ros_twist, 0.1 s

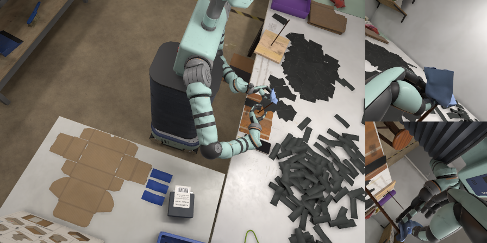R 432 -131 939, 59 81 0, -81 59 1, 27, tips 13 20 104, 17 59 105, 4 59 106. L 470 -39 936, 85 -51 -14, -52 -85 -3, 1, tips 13 -33 103, 18 -46 104, 4 -48 105. Base. Camera 89 -830 1992, -4 42 -91, 95 29 10

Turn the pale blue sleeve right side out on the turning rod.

right_twist: {linear: {x: 0.000, y: 0.000, z: 0.000}, angular: {x: 0.00, y: 0.00, z: 0.00}}
right_gripper: {position: 0.027}
right_thumb: {thumb_x: 0.000, thumb_y: 0.000, thumb_z: 0.000}
right_index: {index_x: 0.000, index_y: 0.000, index_z: 0.000}
right_middle: {middle_x: 0.000, middle_y: 0.000, middle_z: 0.000}
left_twist: {linear: {x: 0.000, y: 0.006, z: 0.014}, angular: {x: 0.00, y: 0.00, z: 0.00}}
left_gripper: {position: 0.000}
left_thumb: {thumb_x: 0.000, thumb_y: 0.000, thumb_z: 0.000}
left_index: {index_x: 0.000, index_y: 0.000, index_z: 0.000}
left_middle: {middle_x: 0.000, middle_y: 0.000, middle_z: 0.000}
cmd_vel: {linear: {x: 0.000, y: 0.000}, angular: {z: 0.00}}
